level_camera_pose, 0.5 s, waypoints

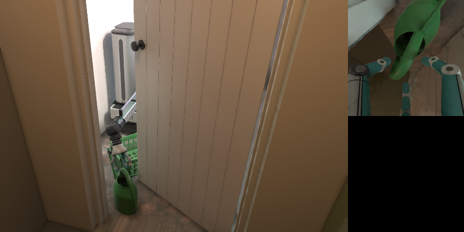R -260 1147 1316, 32 80 -50, 86 -2 51, 75, tips 0 -45 146, 40 23 147, -40 23 146. Camera 1435, 2 50 87, 100 -5 0
R435787579532580450586498551075t500500500i500500500m500500500

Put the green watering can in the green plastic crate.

R435788578530583452586498551058t500509499i490494499m509494499
